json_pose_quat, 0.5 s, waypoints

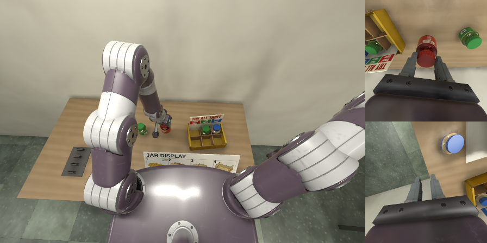R 207 -413 160, 0 0 -100, 16 99 0, 24. L 422 111 182, 27 -8 -96, 30 95 1, 45. Base. Camera 9 0 908, 51 1 -86, 3 -100 0
{"right": {"position": [0.207, -0.413, 0.160], "rotation": [0.000, 0.079, 0.997, 0.000], "gripper": 0.024}, "left": {"position": [0.422, 0.111, 0.182], "rotation": [0.140, 0.151, 0.978, -0.018], "gripper": 0.045}, "base": [0.000, 0.000, 0.000]}

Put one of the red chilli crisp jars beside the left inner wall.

{"left": {"position": [0.432, -0.063, 0.154], "rotation": [0.142, -0.060, 0.988, 0.008], "gripper": 0.040}}
